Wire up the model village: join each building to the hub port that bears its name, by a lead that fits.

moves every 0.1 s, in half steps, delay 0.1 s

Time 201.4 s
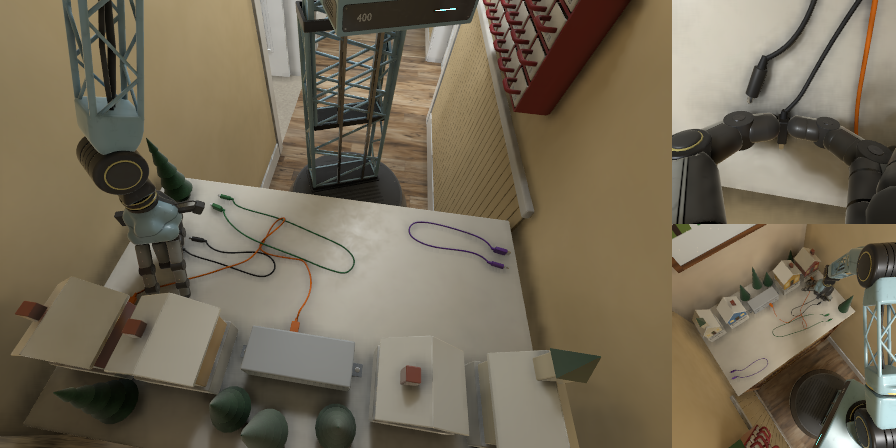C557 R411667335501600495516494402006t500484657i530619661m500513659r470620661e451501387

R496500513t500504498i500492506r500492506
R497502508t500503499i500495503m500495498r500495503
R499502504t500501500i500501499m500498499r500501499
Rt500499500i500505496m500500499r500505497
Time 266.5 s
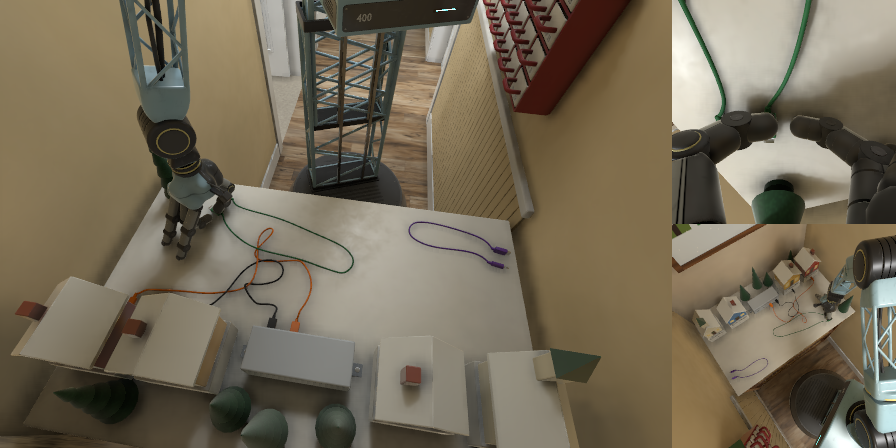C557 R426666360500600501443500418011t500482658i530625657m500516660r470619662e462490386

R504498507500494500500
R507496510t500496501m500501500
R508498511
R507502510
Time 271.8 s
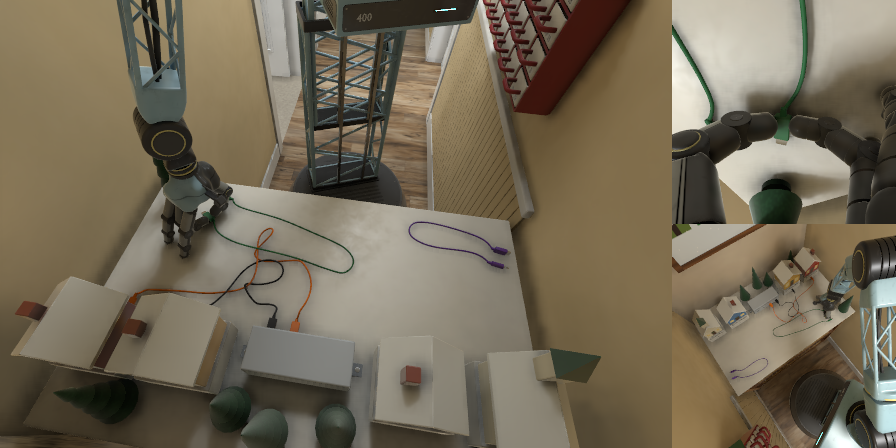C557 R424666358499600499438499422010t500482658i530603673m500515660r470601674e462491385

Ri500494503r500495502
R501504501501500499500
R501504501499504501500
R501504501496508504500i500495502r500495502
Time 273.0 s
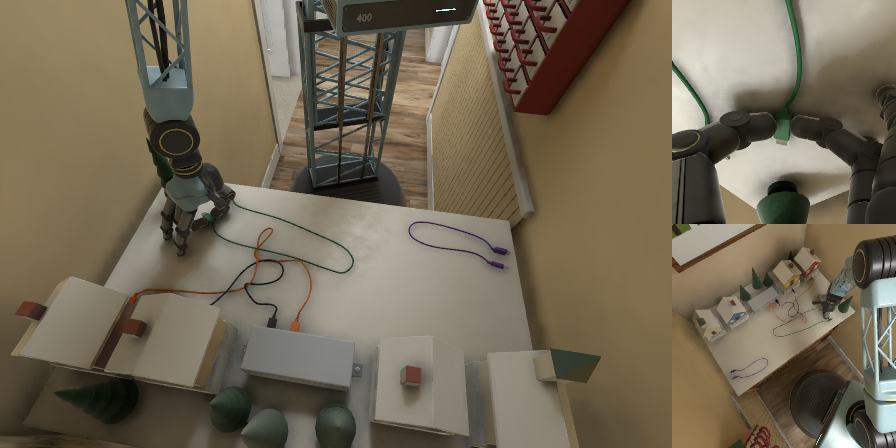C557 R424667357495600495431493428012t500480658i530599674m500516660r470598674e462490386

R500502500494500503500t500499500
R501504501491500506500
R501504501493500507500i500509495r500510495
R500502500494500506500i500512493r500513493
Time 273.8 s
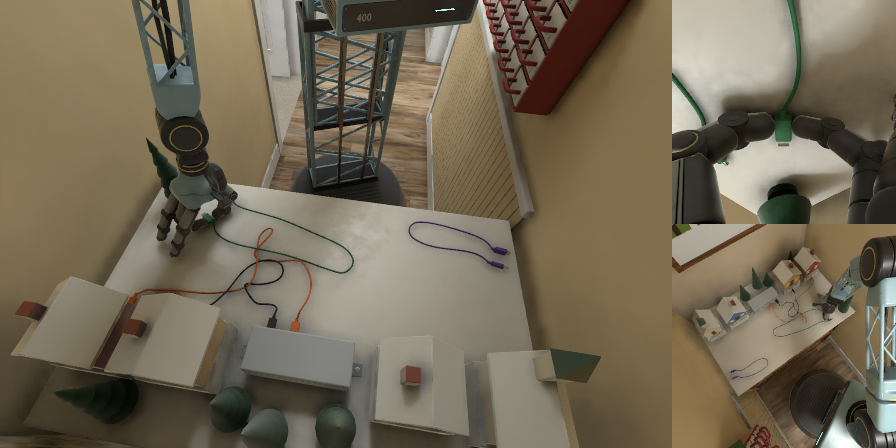C557 R424668357491599490432486428015t500479658i530611668m500518660r470610668e458489389

hold
hold
Rt500499500m500502500
Rt500498500
hold
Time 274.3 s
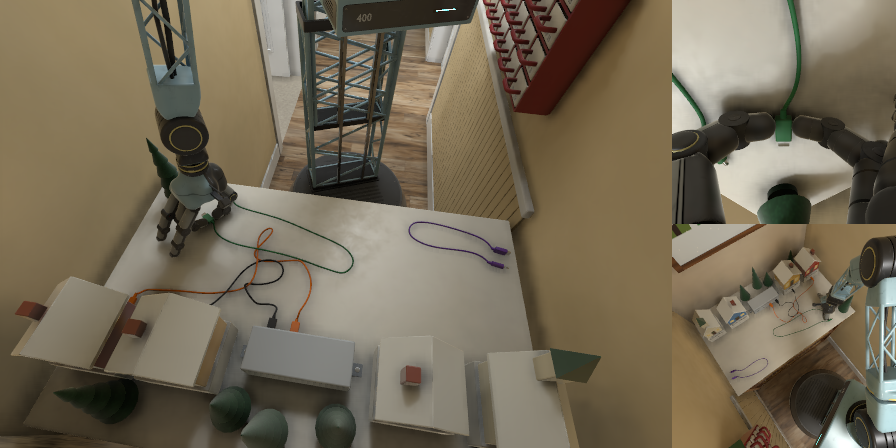C557 R424668357491599490432486428015t500480658i530611667m500518660r470611668e458489389

R500500500500492500500
R501500501500484500500
R501500501499478501500t500499500
R501500501499480501500
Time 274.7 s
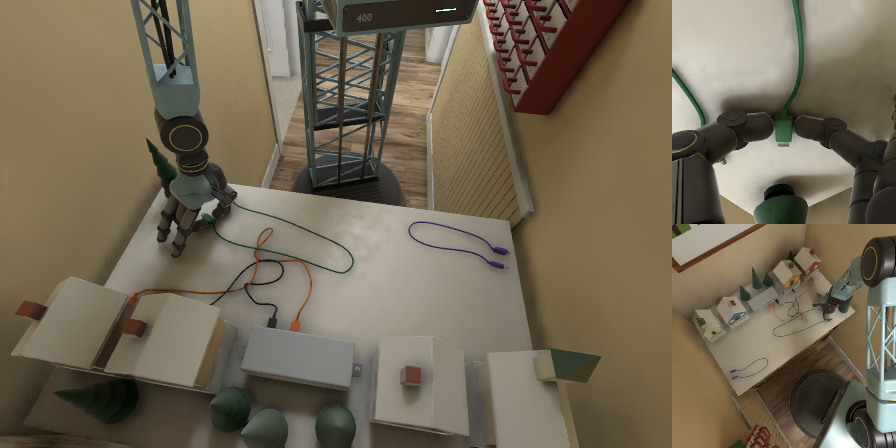C557 R424668357491599489436486425018t500478658i530611667m500519660r470611668e457489390

R500500500500488500500
R500500500500496500500
hold
Rt500502500i500513489m500498500r500514489
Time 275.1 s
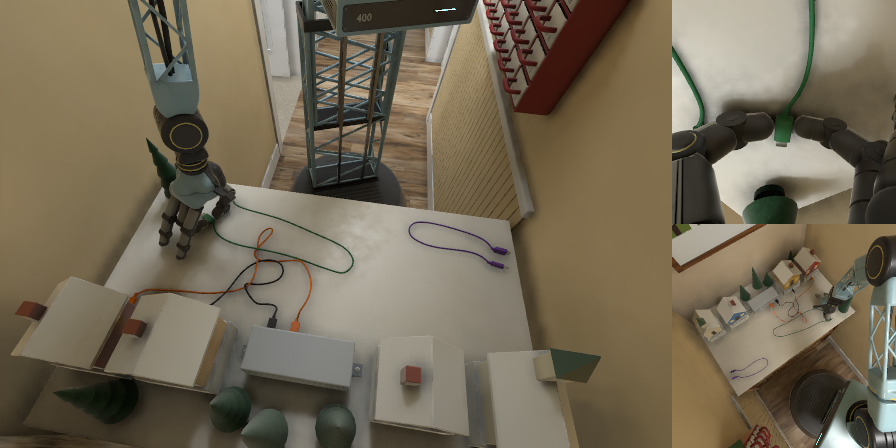C557 R424668357492599488443486419018t500478658i530611667m500519660r470611668e455489392

R500502500t500505500m500495500
Rm500495500
Rt500504500m500498499
Rt500502498i500499501m500494496r500499501
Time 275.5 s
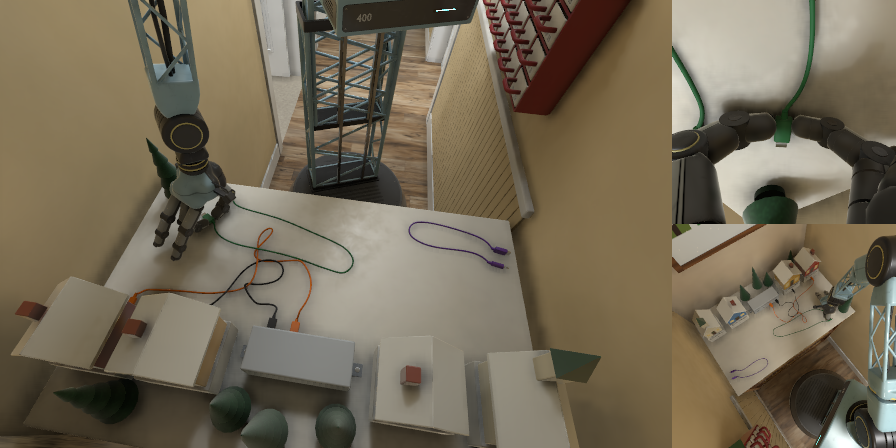C557 R424668357492599488443486419013t500481658i530623658m500517661r470623658e455489392

Rt500505496i500496503m500487492r500494505
Rt500508495i500493505m500482490r500493506
R501500499i500492506m500484492r500492506
Rt500509496i500493505m500484492r500492506
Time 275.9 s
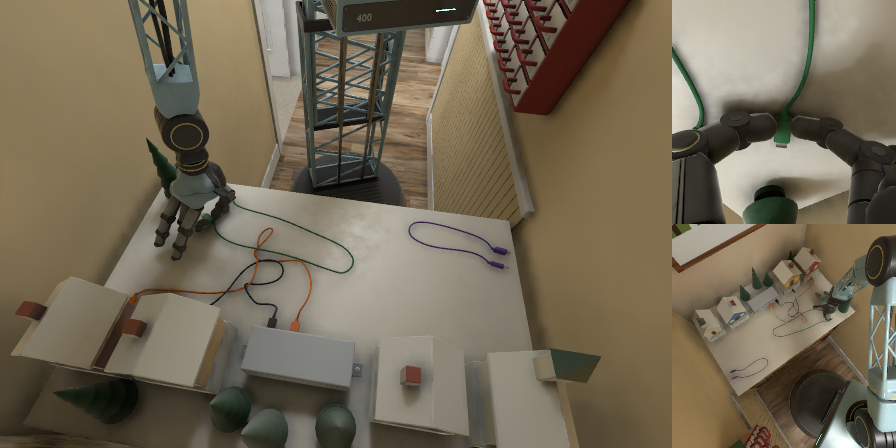C557 R424668357492599488443486419011t500481657i530620660m500515659r470620661e455489392

Ri500493505r500492506
R500500500t500510495i500493505r500492505
R500496500i500493504r500492505
R499492501i500493504r500492505
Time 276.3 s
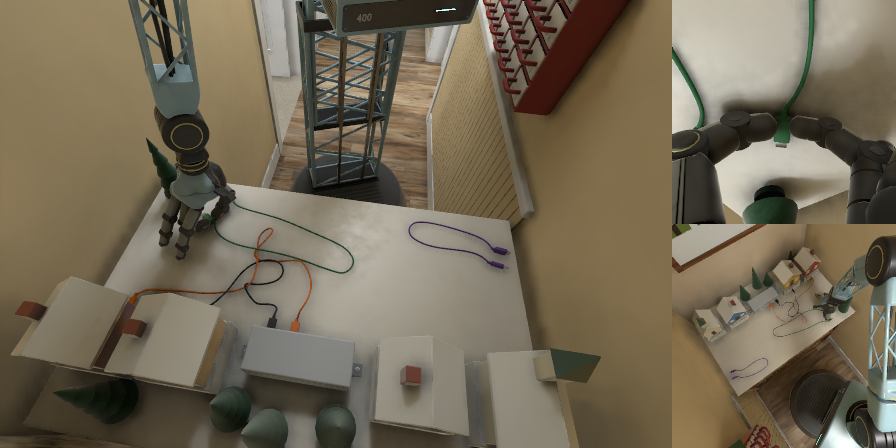C557 R424668357492599488443486419010t500481657i530611666m500515659r470610668e455489392

R500486500i500494504r500492505
R500480500r500492504
R501474499i500496503r500494503
R501472501i500494503r500496502
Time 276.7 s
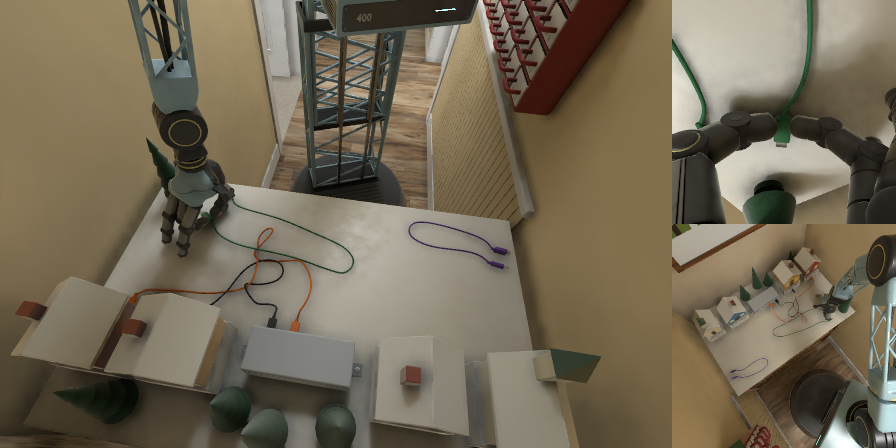C557 R424665357492599488443485419010t500482657i530604671m500515660r470600674e456487392

R501482501i500493504r500496501
R500492500
Ri500495503
hold
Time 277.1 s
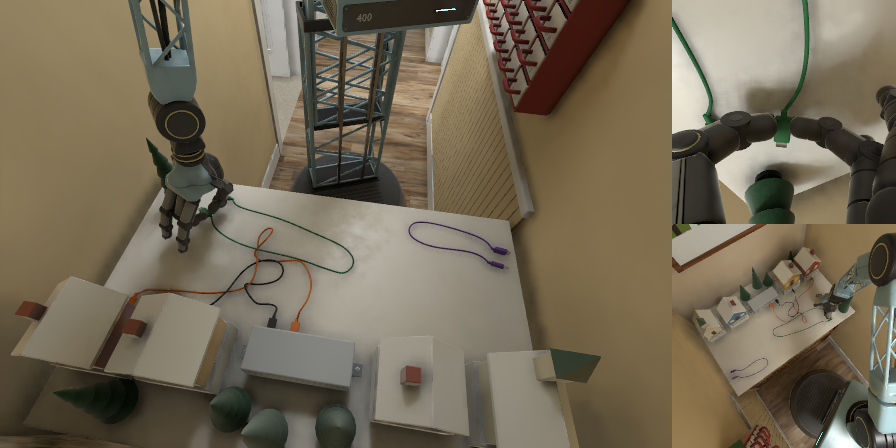C557 R424661357492599488443485419010t500482657i530597675m500515660r470594676e458484393

R503498500500496500500
R520490497501486499500
R541478493501474499500
R567470488504460499500
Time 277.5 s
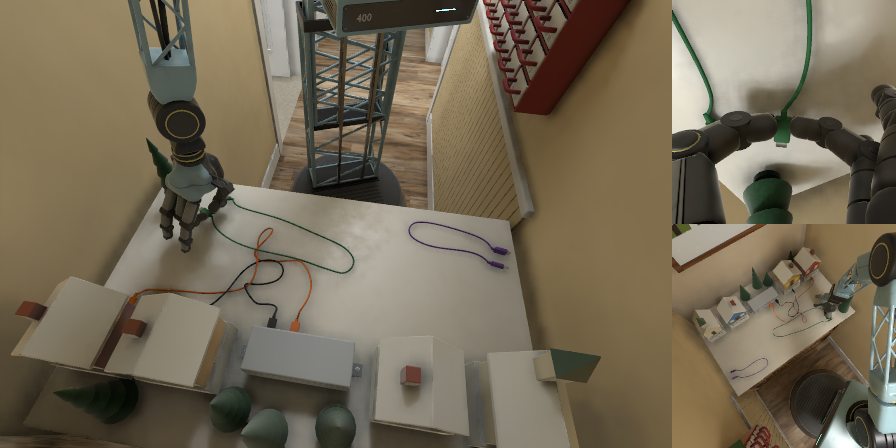C557 R426661357492599488446486417010t500482657i530594677m500515660r470594676e458483394

R582466487506450497500
R589470483507446499500
R584474480507444499500
R582480470507442499500
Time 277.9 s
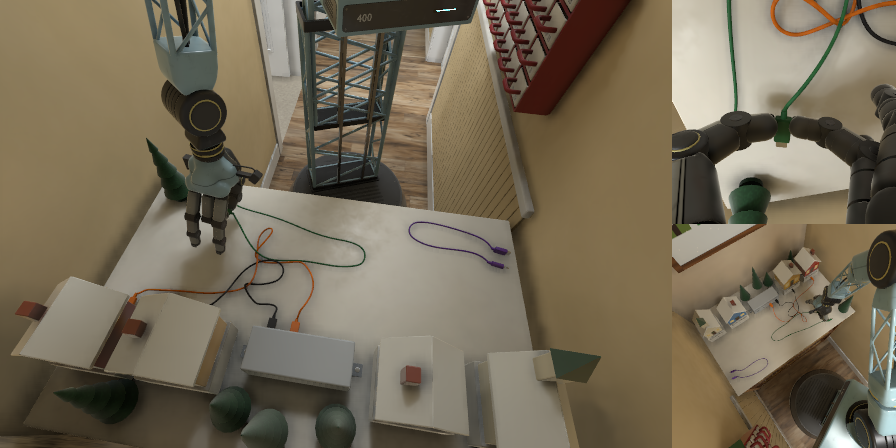C557 R441654354497599490476489403010t500482657i530594677m500515660r470594676e466477394

R580484461507442499500
R577488456504444499500
R576492451503444500500
R574496450503442500500
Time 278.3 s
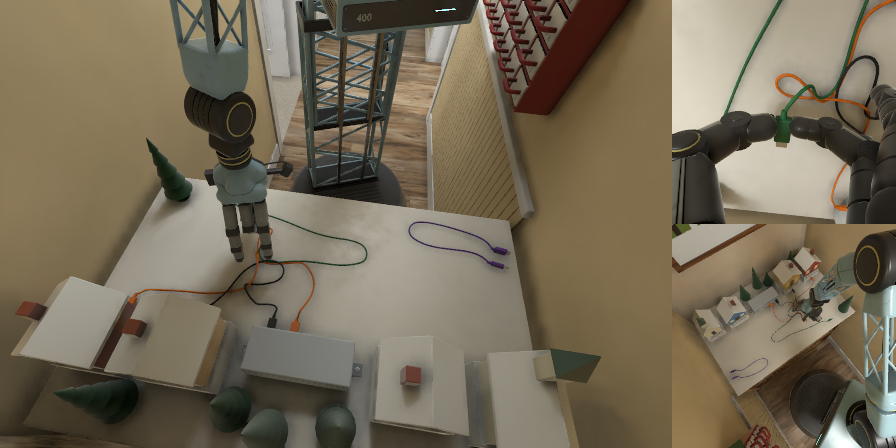C557 R458651347501600493518493402010t500482657i530594677m500515660r470594676e475474390

R574498447504442501500
R571502447504444501500
R570502446501444501500
R564502440501444501500e536516471
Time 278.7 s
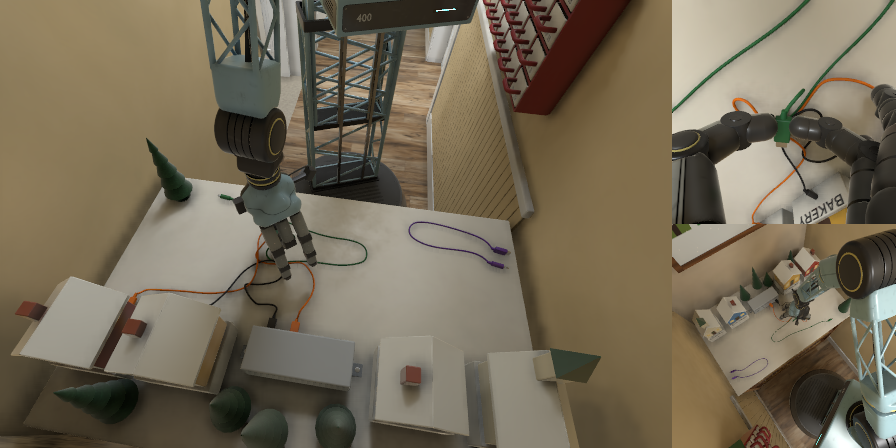C557 R473650336502600497556496417010t500482657i530594677m500515660r470594676e483475384

R560502433500444503500
R559506426500444503500
R553512420500444503500
R545516414499446504500
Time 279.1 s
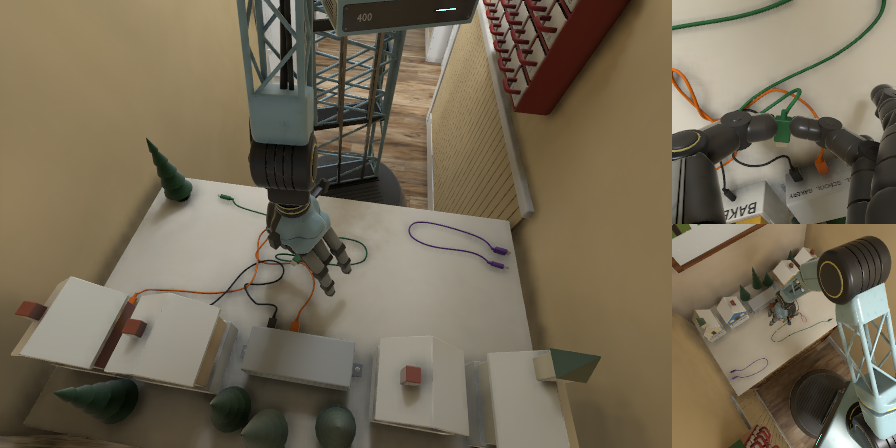C557 R487651322501600498585498447010t500482657i530594677m500515660r470594676e490480378

R541524410499450504500
R532534413499460507500
R518542418499472507500
R508540436497486506500
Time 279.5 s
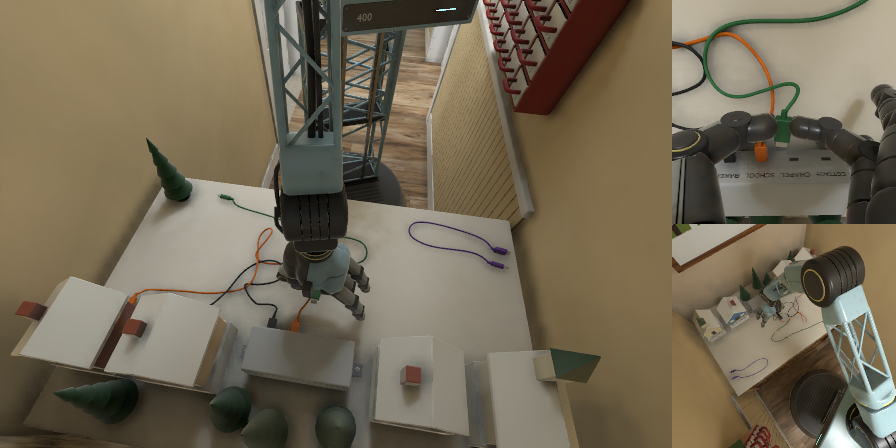C557 R495656304498600499598501480010t500482657i530594677m500515660r470594676e494491370

R500530458497494503500
R497514480
R497504494
R497500500499500501500t500510495m500483491
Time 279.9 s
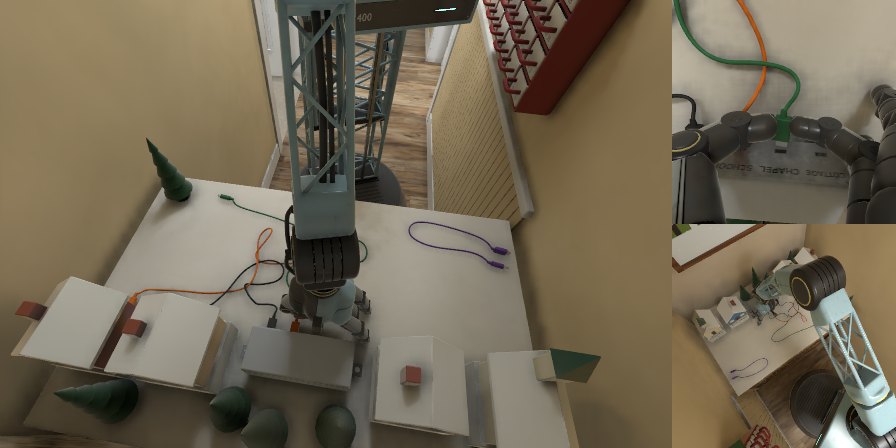C557 R496663294496600498599504487010t500482657i530594677m500515660r470594676e496500365

R499500501
hold
Rt500511494m500482490
R501500496500500503500
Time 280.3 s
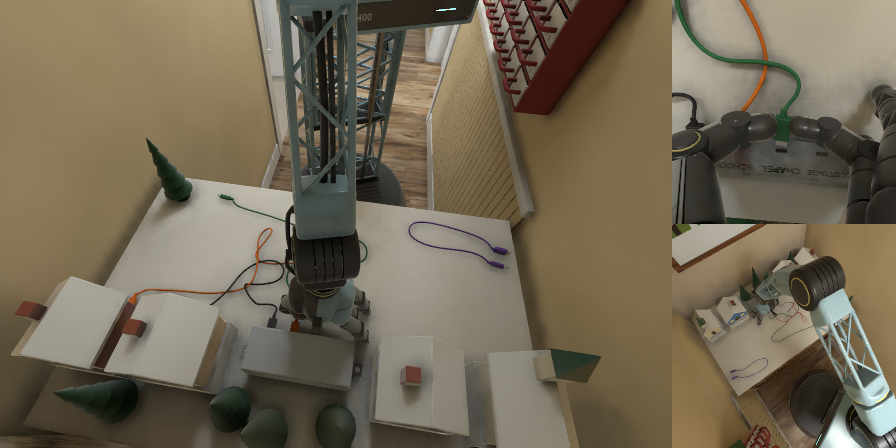C557 R496663294496600498599504487010t500482658i530594677m500515660r470594676e496500365

R502500490500498506500
R502502490500498506500
R500502494500500506500
R499502496
